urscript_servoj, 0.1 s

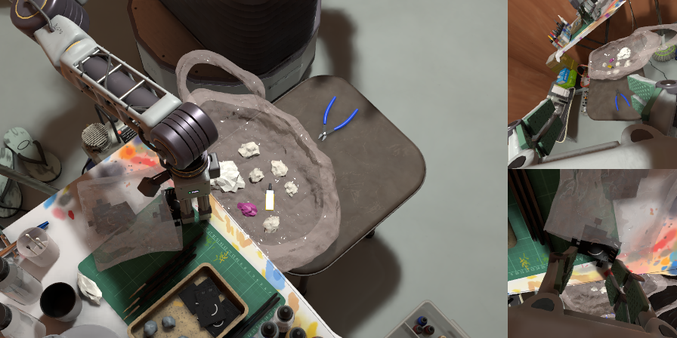R joints 67 61 -50 74 71 -107 -58, 614 -547 706, -1 -4 -100, -90 44 -1, 59. L joints 19 14 -18 136 46 -87 144, 489 16 775, 48 -71 -51, -86 -29 -41, 112. Torso joints 21. Camera 980 -718 1698, -31 27 -91, 64 77 1
servoj([1.1708, 1.0642, -0.8656, 1.2940, 1.2394, -1.8602, -1.0085]) # right
rq_move(120) # right
servoj([0.3253, 0.2477, -0.3064, 2.3805, 0.7982, -1.5231, 2.5073]) # left
rq_move(0) # left
set_torso([0.021])

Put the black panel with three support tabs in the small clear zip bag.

servoj([1.1653, 1.0799, -0.8627, 1.2917, 1.2449, -1.8554, -1.0561]) # right
rq_move(138) # right
